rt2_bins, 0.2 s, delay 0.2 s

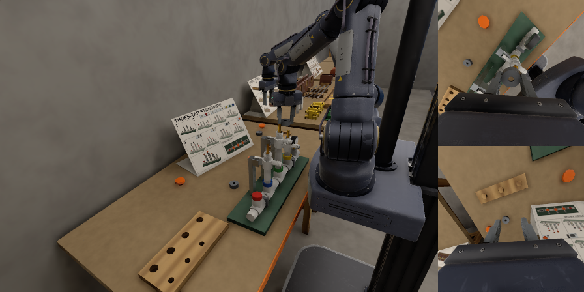R 521 -361 242, -1 0 -100, 23 97 0, 44. L 318 -63 263, 0 0 -100, -83 -55 0, 39. Base. Camera 19 824 628, 53 -72 -45, -83 -55 -9

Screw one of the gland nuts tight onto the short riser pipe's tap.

0 128 128 128 128 128 128 152 128 128 125 128 128 128 188 128 128 128
